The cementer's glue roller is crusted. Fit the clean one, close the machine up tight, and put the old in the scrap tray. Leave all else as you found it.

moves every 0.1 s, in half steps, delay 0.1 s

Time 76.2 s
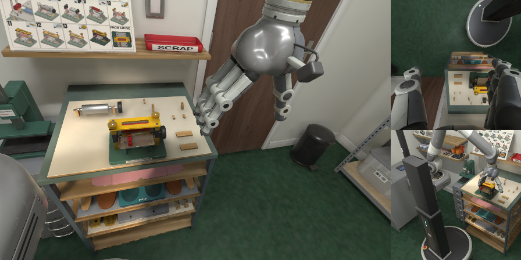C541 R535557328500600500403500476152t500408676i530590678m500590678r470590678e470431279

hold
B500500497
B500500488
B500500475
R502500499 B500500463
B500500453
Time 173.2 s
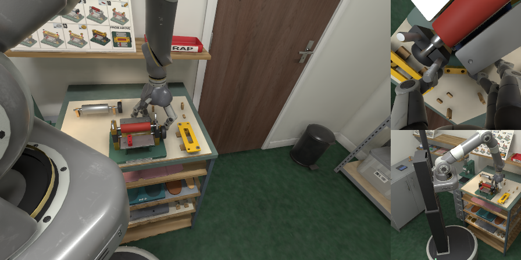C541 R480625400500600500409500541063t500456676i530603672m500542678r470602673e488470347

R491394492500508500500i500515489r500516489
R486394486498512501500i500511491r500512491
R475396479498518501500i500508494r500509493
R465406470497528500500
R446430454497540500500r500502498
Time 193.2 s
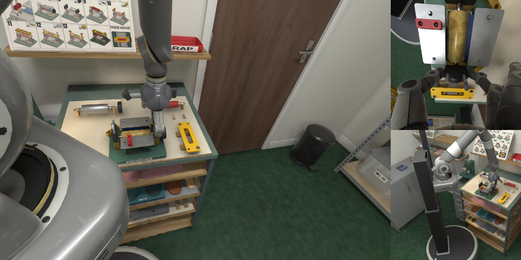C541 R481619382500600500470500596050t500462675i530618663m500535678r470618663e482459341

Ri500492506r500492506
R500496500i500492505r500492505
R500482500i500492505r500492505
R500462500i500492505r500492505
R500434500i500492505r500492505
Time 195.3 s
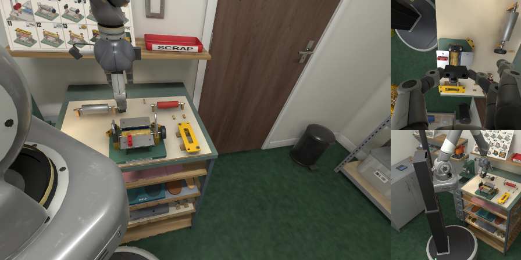C541 R453588374500600501471500596050t500462675i530599675m500535678r470599675e465438319

R421564479
R439580483
R453592487
R467600491
R478600495
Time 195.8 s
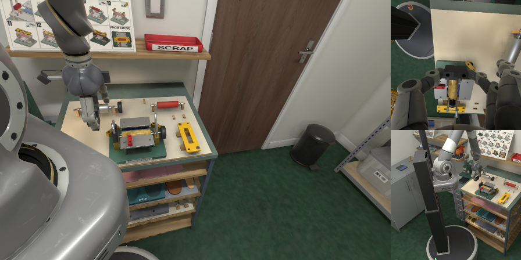C541 R433610369500600500471501596050t500462675i530599675m500535678r470599675e448452337

R489594496
R496584498
R500558500
R501534502
R500514500
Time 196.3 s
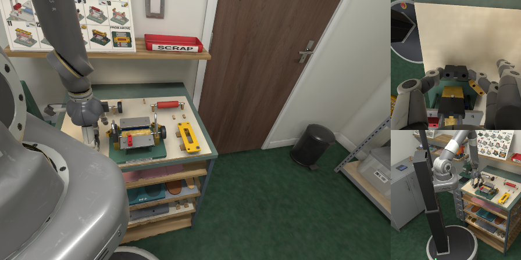C541 R430631368500600499471501596050t500462675i530599675m500535678r470599675e441466348

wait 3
Rt500508498m500488497
Rt500499500m500499500
Rt500498500m500501500
Rt500497500m500502500
Rt500497500m500503500
R500496500t500493500i500507496m500507500r500507496
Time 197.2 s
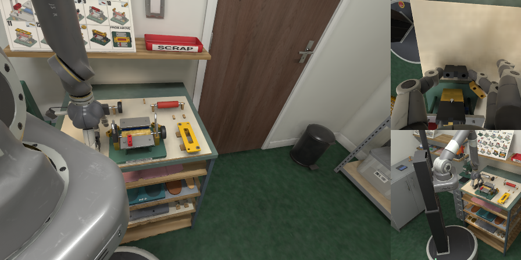C541 R430633368500600500470500596055t500459675i530599675m500538678r470599675e440467348

R500478500t500494500i500514491r500514491
R503454500i500514491r500514491
R506428501i500514490r500514490
R511410501i500513490r500512490
R521402503r500509492
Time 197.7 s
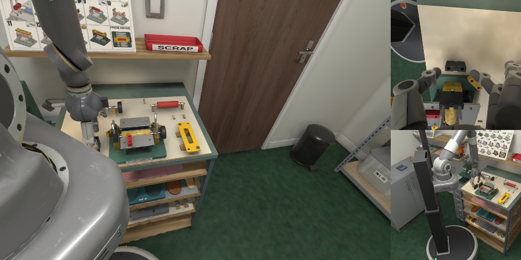C541 R431620368500600501471499596067t500453675i530617664m500544678r470617664e446455340

R534406506i500505495r500506495
R553422511i500502498
R565442514
R557478513
R539510509
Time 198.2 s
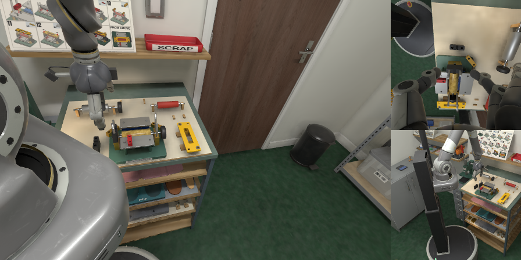C541 R444599371500600501470499596068t500453675i530624657m500544678r470625657e460443328

R518516503
hold
hold
R500498500
R501504502
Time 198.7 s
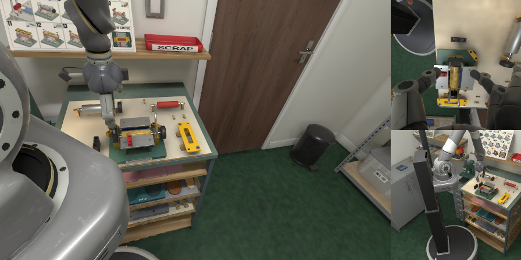C541 R447602371500600500470500596068t500453675i530624657m500544678r470624657e462444329

R500520500
R500540500
R500558500
R498564501
R500554500
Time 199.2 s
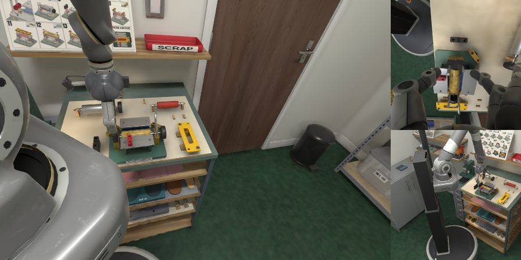C541 R447610372500600500471500596068t500453675i530624657m500544678r470624657e460450336

R500538500
R502518499
R500504500
hold
hold
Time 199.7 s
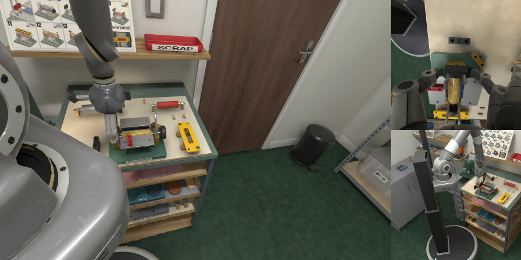C541 R447619372500600500471500596068t500453675i530624657m500544678r470624657e458456342

Rt500504500m500496500
Rt500505500m500495500
Rm500495500
Rt500505500m500495500
Rt500504500m500495500
Rt500504500m500495500
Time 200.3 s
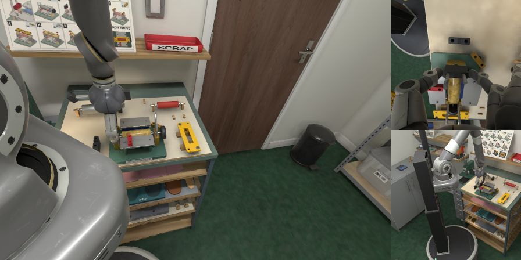C541 R447619372500600500470500596056t500459675i530624657m500538678r470624657e458456342

Rt500504500m500495500
Rt500503500m500495499
Rt500508499i500494505m500486497r500495505
Rt500514497i500493506m500477494r500493506
Rt500515496i500492506m500477493r500493506
Rt500517496i500492506m500475493r500492506
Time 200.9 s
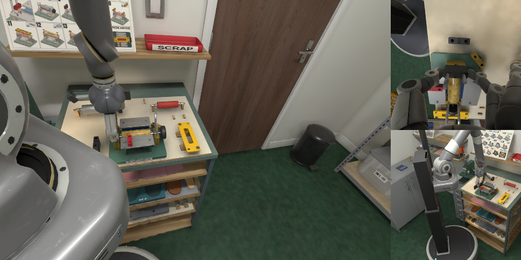C541 R447619372500600500470500596050t500461676i530619662m500535678r470619662e458456342

Ri500492506r500492506
R500496500i500492505r500492506
R500482500i500492505r500492505
R502462499i500492505r500494504
R502432499i500492505e526456453
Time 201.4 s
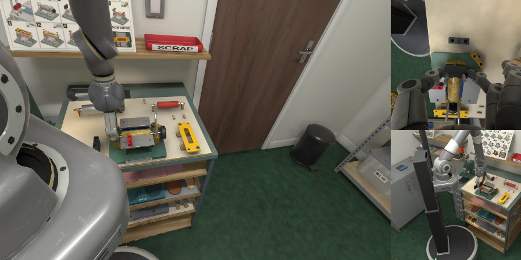C541 R447616372500600500470500596050t500462675i530607670m500535678r470607671e458455341

R500414500i500492504r500496502
R500418500
R499438498i500496502
R500468500i500496502r500496502
R500490500
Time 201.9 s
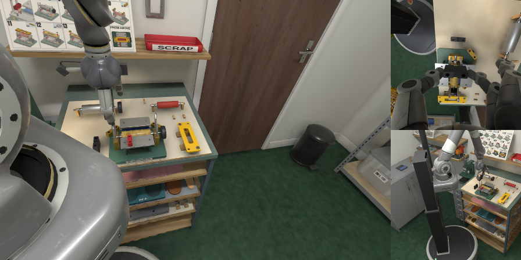C541 R447597372500600501470499596050t500462675i530596676m500535678r470602673e463441325

hold
Rr500497501
R497498500
R485488497
R465484492r500497501
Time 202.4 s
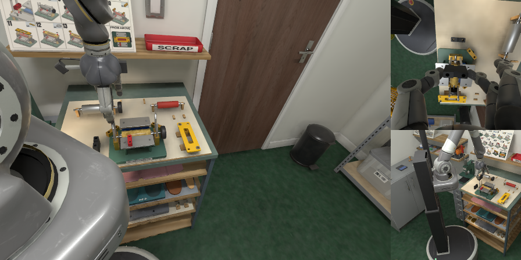C541 R446595371500600500471500596050t500462675i530594677m500535678r470597675e463441325

R436502485
R414530480
R418558482
R433580485
R454594488
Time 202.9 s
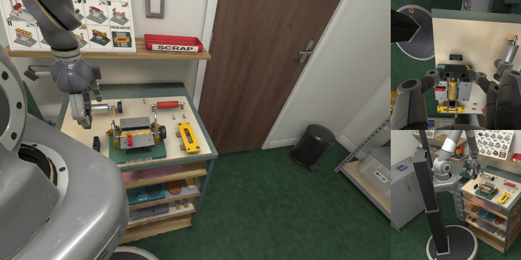C541 R428604367500600500471500596050t500462675i530594677m500535678r470595676e452444329

R471600493
R482598497
R493588498
R499562498
R500536500
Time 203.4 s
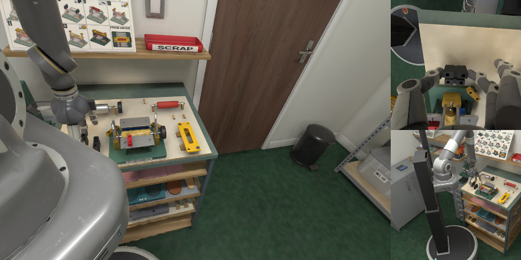C541 R421631366500600499471501596050t500462675i530594677m500535678r470595676e435466346

R502516499
hold
hold
R501500502500502500500t500512497m500481495
Rt500504499m500493499
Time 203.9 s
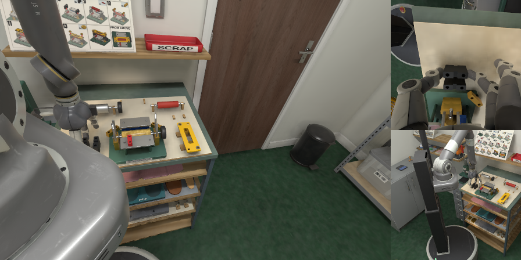C541 R421633366500600500471500596050t500462675i530594677m500535678r470595676e434467347

Rt500499500m500501500
Rt500498500m500502500
Rt500497500m500503500
R500496500t500496500m500504500
R502474499500498500500t500493500i500515492m500507500r500514493
R504448499500496500500t500495500i500519489r500520489
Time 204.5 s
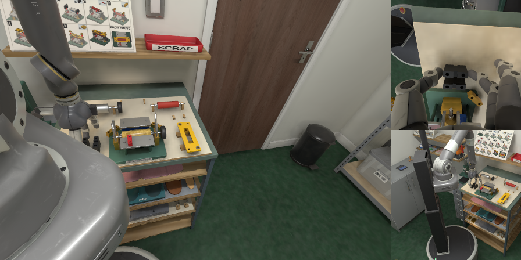C541 R421632366500600500471500596059t500457676i530595676m500539678r470595676e434467347

R513422503503492500500i500519489r500522486
R524404507504484502500i500516489r500516489
R540402508505474503500i500511491r500511492
R557412513509464505500i500507494r500506495
R561434515509460505500i500505496e584454451
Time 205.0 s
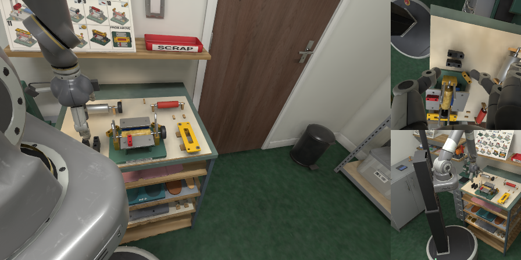C541 R430606368497600506452493588067t500453675i530621661m500544678r470623659e452446331

R558456514508462506500r500502498e575472465
R555468514508464506500r500504497e578482472
R555476514508464506500e585492477
R555484514506466508500r500502498e586502481
R553490514506468511500e587508483
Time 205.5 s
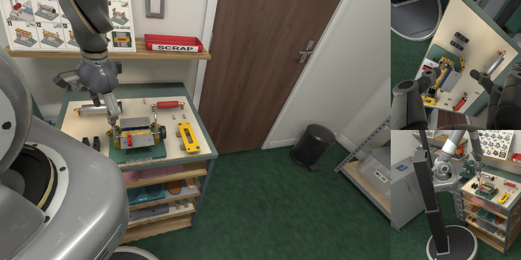C541 R444598371489599511428484567068t500453675i530623659m500544678r470624657e469441324

R551492515506466511500e588512482
R555494514505464509500e594520482
R558496514506462511500e597528483
R560500516505462512500e597534480
R565500519503458513500e607550476
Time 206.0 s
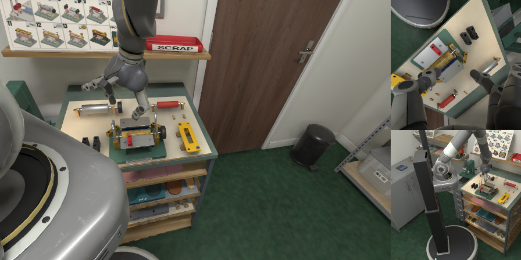C541 R459596376476596510411474538068t500453675i530623658m500544678r470625657e494445319

R575500522503450516500e616564474
R584500524504446517500
R590502524502444519500
R586506525500444518500
R566514521497454515500
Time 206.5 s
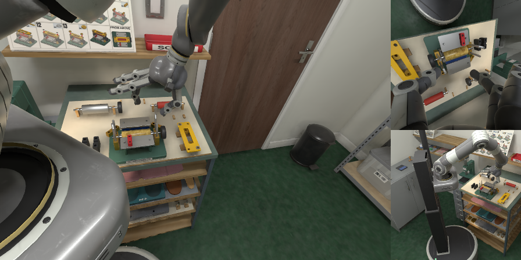C541 R482596382458590494411457486068t500453675i530623658m500544678r470625657e527468314

R543520514496470508500
R521514506497486503500
hold
hold
hold
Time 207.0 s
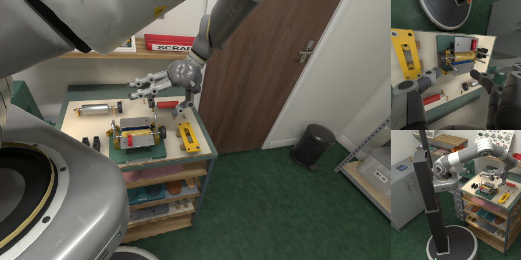C541 R488598384455588486416453475068t500453675i530623658m500544678r470625657e530476317

hold
R500504500t500501500m500499500
R500518500500498500500t500509500m500491500
R498536501t500512500m500488500
R498546501t500512500m500488500
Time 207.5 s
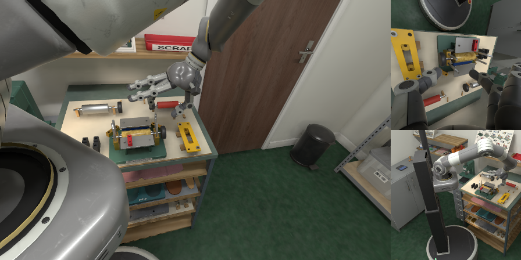C541 R488602384455588486416453474055t500459676i530623658m500537678r470625657e530478319

R501546502t500512500m500488500
R502546499t500510500m500495500
R500546497t500504500m500495500
R500546500m500499500
R500546500t500503499i500501499m500492498r500498502
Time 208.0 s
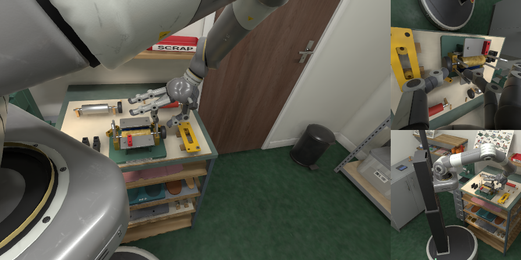C541 R488614384455588486416453474033t500471676i530623658m500527678r470625657e532485322

R500544500t500503500i500502498m500498500r500499500
R500538500t500505499i500501499m500493498r500498502
R500522500t500501501i500502498m500502501r500501499
Ri500503497
Rm500503501
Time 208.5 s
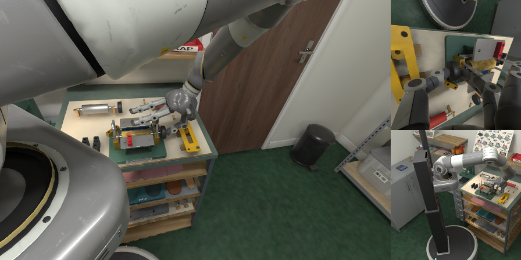C541 R488623384455588486416453474025t500474675i530622659m500522677r470624658e533493325

R500500500r500503497
Rt500504500i500502498m500496500r500503497
Rt500506500m500495500
Rm500495500
Rt500500499i500503497m500495500
Rt500499499m500495500
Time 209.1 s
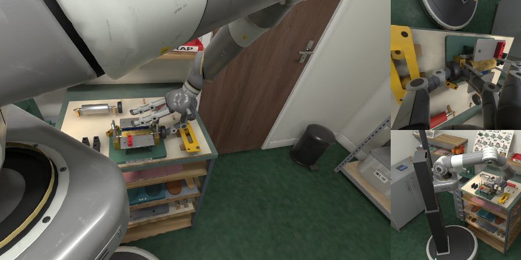C541 R488623384455588486416453474020t500477676i530621660m500520678r470621660e533493325

Rm500495500
Rt500501500m500499499
Rt500512496i500502498m500483492r500502499
Rt500523491i500498501m500468483r500498501
Rt500529486i500495504m500459475r500494505
Ri500494505r500492506
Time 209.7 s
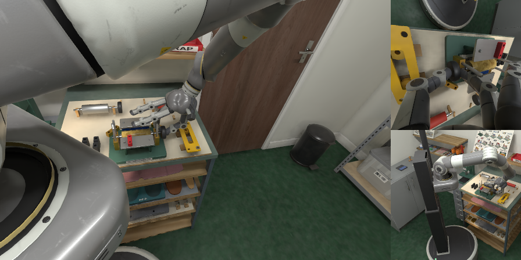C541 R488623384455588486415453474013t500478675i530617664m500515677r470620661e533493325

Rt500528487i500495503r500492506
Ri500496502r500492506
Ri500496502r500492505
Ri500492505m500459475r500492505
R500496500i500492505r500495503
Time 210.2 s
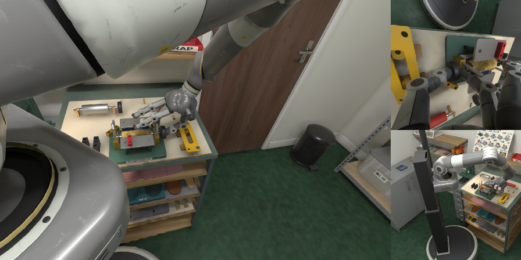C541 R488624384456589486415454474012t500479675i530607670m500514677r470606671e533492325

R500494500i500493504r500495503
hold
hold
Ri500497501r500498501
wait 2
Ri500497501r500499500
hold
Rr500498501
Rr500497501
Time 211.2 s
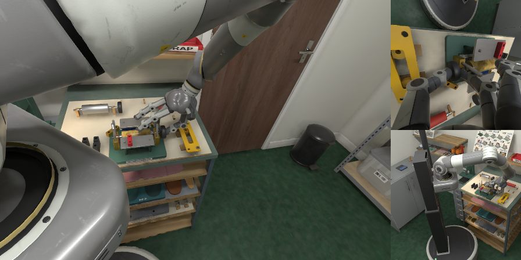C541 R488623384456589486415454474012t500479675i530595676m500514677r470596676e532492325

hold
hold
Rr500498501
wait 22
R500486500
R500470500m500460476
R502450499
R500430497
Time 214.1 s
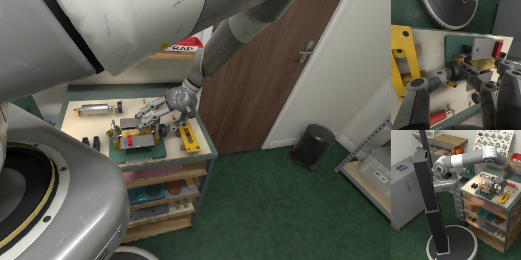C541 R488620384456589486415454474012t500479675i530595676m500515677r470595676e532490324

R500420500
R500420500
R500434500
R500452500498500504500
R500476500
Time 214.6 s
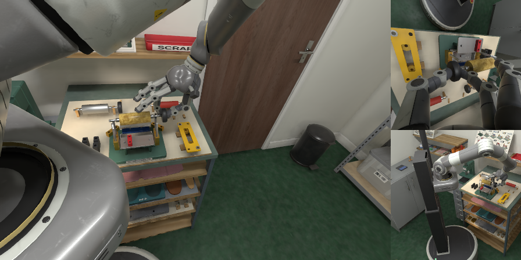C541 R488601384456589487415454474012t500480674i530595676m500515678r470595677e530476318

R500492500
hold
hold
hold
hold
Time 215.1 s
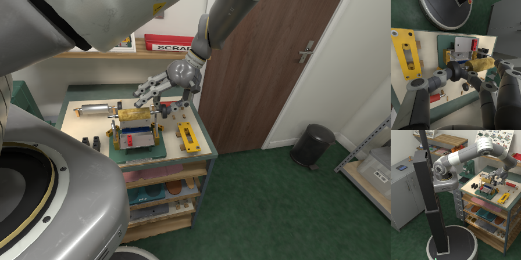C541 R488598384456589486415454474012t500480674i530595676m500515678r470595677e529475317

R500500500
hold
hold
hold
R502472499500500503500
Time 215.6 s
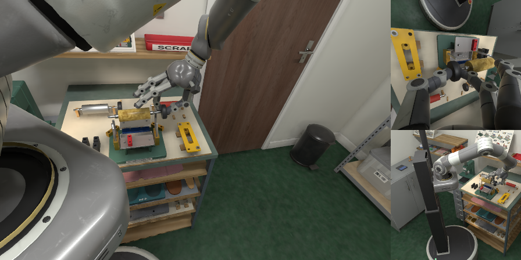C541 R488599384456589486415454474012t500480674i530595676m500515678r470595677e529475318

R501444502
R502416506503500503500m500458474
R506398513504502505500
R512394527508504506500
R516400539512504505500
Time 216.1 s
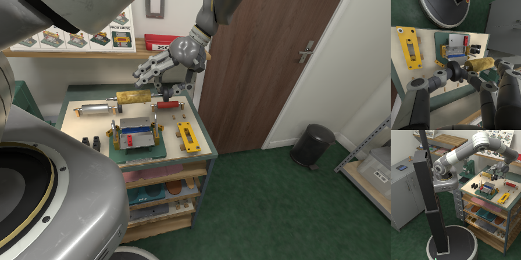C541 R489579387455589490415454474012t500480674i530595676m500515678r470595677e527466312

R522410552516504507500
R526420567522506508500
R532438580528508508500
R535452587532510510500
R538470593533510512500
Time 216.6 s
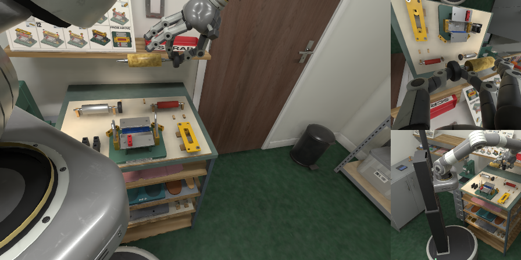C541 R496558405451586511416456469012t500480674i530595676m500516678r470595677e526461306

R539482595534510510500
R539494598534510510500
R539498598536512512500
R539502598537512511500
R537502596536512509500
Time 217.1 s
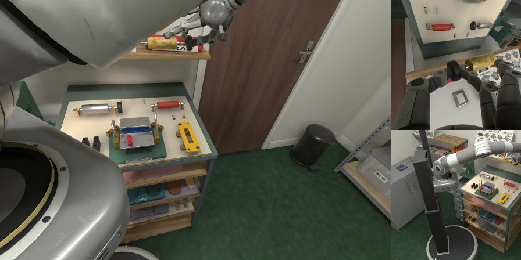C541 R506554433446574541417459463012t500480674i530595676m500515678r470595677e534475309

R532502580530510509500
R523502559522508508500
R511500530512504505500
R502498509505502503500
hold
